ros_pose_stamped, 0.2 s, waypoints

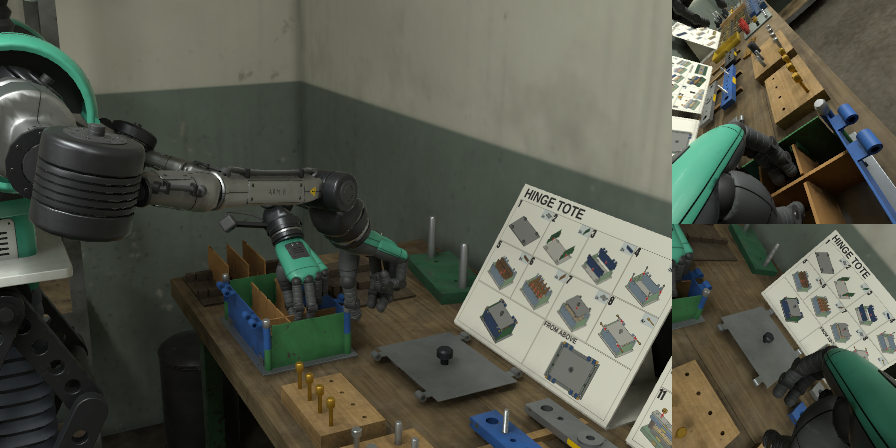R 436 -329 203, 0 0 -100, 90 43 0, 31, tips 15 24 124, 24 70 125, 6 70 125, -10 40 66, -22 39 60. L 444 -39 64, 1 -7 -100, -6 100 -7, 24, tips 16 -27 124, 24 -66 126, 7 -66 125, -10 -40 62, -21 -39 57. Base. Camera -39 -1276 664, 39 87 -31, 91 -41 0
right_pose: {position: {x: 0.4358, y: -0.3288, z: 0.2025}, orientation: {x: -0.535, y: -0.845, z: 0.002, w: 0.000}}
right_gripper: {position: 0.0310}
right_thumb: {thumb_x: 0.0147, thumb_y: 0.0240, thumb_z: 0.1238}
right_index: {index_x: 0.0236, index_y: 0.0701, index_z: 0.1252}
right_middle: {middle_x: 0.0064, middle_y: 0.0700, middle_z: 0.1252}
right_ring: {ring_x: -0.0101, ring_y: 0.0400, ring_z: 0.0661}
right_little: {little_x: -0.0218, little_y: 0.0390, little_z: 0.0597}
left_pose: {position: {x: 0.4443, y: -0.0394, z: 0.0643}, orientation: {x: -0.030, y: 0.999, z: -0.037, w: 0.004}}
left_gripper: {position: 0.0236}
left_thumb: {thumb_x: 0.0156, thumb_y: -0.0275, thumb_z: 0.1242}
left_index: {index_x: 0.0242, index_y: -0.0664, index_z: 0.1257}
left_middle: {middle_x: 0.0067, middle_y: -0.0659, middle_z: 0.1252}
left_ring: {ring_x: -0.0101, ring_y: -0.0403, ring_z: 0.0618}
left_little: {little_x: -0.0214, little_y: -0.0394, little_z: 0.0571}
base: {forward: 0.0000, left: 0.0000, turn_left: 0.000}

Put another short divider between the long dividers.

right_pose: {position: {x: 0.4363, y: -0.3279, z: 0.2026}, orientation: {x: -0.535, y: -0.845, z: 0.002, w: 0.000}}
right_gripper: {position: 0.0312}
right_thumb: {thumb_x: 0.0148, thumb_y: 0.0238, thumb_z: 0.1239}
right_middle: {middle_x: 0.0064, middle_y: 0.0703, middle_z: 0.1252}
right_ring: {ring_x: -0.0102, ring_y: 0.0403, ring_z: 0.0661}
right_little: {little_x: -0.0215, little_y: 0.0390, little_z: 0.0598}
left_pose: {position: {x: 0.4444, y: -0.0334, z: 0.1129}, orientation: {x: -0.030, y: 0.999, z: -0.037, w: 0.004}}
left_gripper: {position: 0.0260}
left_thumb: {thumb_x: 0.0146, thumb_y: -0.0263, thumb_z: 0.1243}
left_index: {index_x: 0.0242, index_y: -0.0665, index_z: 0.1257}
left_middle: {middle_x: 0.0066, middle_y: -0.0663, middle_z: 0.1253}
left_ring: {ring_x: -0.0100, ring_y: -0.0401, ring_z: 0.0651}
left_little: {little_x: -0.0214, little_y: -0.0391, little_z: 0.0595}
base: {forward: 0.0000, left: -0.0003, turn_left: 0.000}
